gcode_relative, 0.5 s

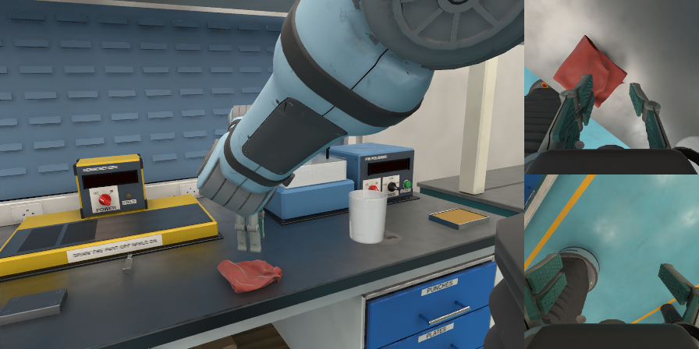R 521 -387 180, 0 0 -100, 0 -100 0, 120. L 414 495 73, 2 0 -100, 100 7 2, 50. Camera -171 233 339, 90 37 -21, 37 -93 -4

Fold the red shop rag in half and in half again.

T1 G91 G1 X0.0 Y0.0 Z0.0 A0.0 B0.0 C0.0 S120.0
T2 G91 G1 X-5.2 Y3.0 Z-21.2 A0.5 B-4.2 C-11.8 S27.8
